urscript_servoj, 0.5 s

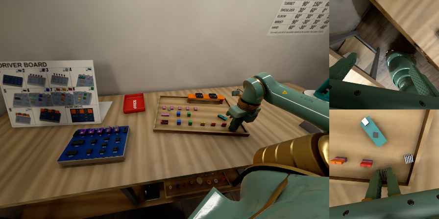R joints 123 123 -104 130 -139 123 -13, 252 -507 26, 0 0 -100, -37 -93 0, 12. L joints 146 64 -107 103 164 -136 91, 451 359 237, 0 0 -100, 0 -100 0, 110. Torso joints 229. Base. Head -38 40. Camera 181 -52 413, 61 -47 -64, -61 -79 0
servoj([2.1458, 2.1407, -1.8139, 2.2717, -2.4267, 2.1543, -0.2214]) # right
rq_move(227) # right
servoj([2.5463, 1.1218, -1.8737, 1.7966, 2.8648, -2.3797, 1.5825]) # left
rq_move(0) # left
set_torso([0.229])
set_base([0.000, 0.000, 0.0000])
set_head([-0.6573, 0.6965])

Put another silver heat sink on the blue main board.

servoj([2.1225, 2.1261, -1.7494, 2.2703, -2.4093, 2.1946, -0.2376]) # right
rq_move(255) # right
